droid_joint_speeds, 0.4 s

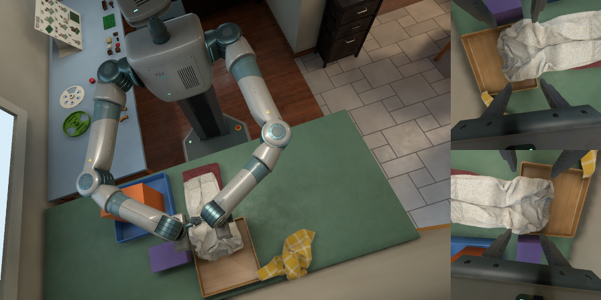R joints 80 24 -84 77 78 -89 -37, 717 -136 174, 5 -1 -100, 100 -1 5, 78. L joints 82 11 -86 71 79 -88 -31, 714 21 174, 5 0 -100, -100 0 -5, 77. Torso joints 769. Base. Camera 849 158 1244, -40 -5 -91, 23 96 -16

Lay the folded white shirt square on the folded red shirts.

[0.02, 0.17, 0.05, 0.44, 0.07, -0.13, 0.26, 0.27, 0.02, 0.12, 0.06, 0.43, 0.06, -0.13, 0.29, 0.27, 0.000, 0.000, 0.000, 0.000]
